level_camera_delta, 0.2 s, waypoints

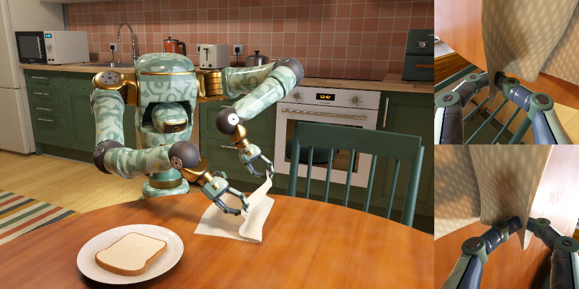R 50 365 700, 70 69 -20, 66 -72 -19, 0, tips 0 7 94, 0 13 95. L 123 348 860, 55 82 -17, -79 57 23, 0, tips 0 -6 94, 0 -11 95. Camera 417, 0 29 96, 100 0 0

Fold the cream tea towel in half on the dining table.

R491508503500500501500t500521479i500464471 L481515507499500499500t500478478i500534470
